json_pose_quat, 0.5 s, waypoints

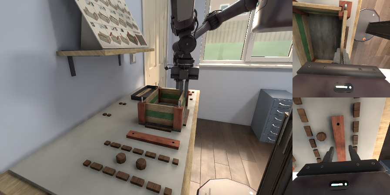R 471 -218 45, 0 0 -100, 9 -100 0, 48. L 366 116 124, 0 0 -100, -100 -9 0, 7. Camera 251 702 323, 43 -83 -34, -89 -45 -3
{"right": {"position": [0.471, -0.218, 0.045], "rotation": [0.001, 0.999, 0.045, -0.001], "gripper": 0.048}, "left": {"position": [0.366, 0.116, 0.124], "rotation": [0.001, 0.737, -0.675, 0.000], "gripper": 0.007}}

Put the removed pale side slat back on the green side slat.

{"right": {"position": [0.470, -0.217, 0.045], "rotation": [0.001, 0.999, 0.046, -0.001]}, "left": {"position": [0.366, 0.116, 0.112], "rotation": [0.000, 0.735, -0.678, 0.003], "gripper": 0.000}}
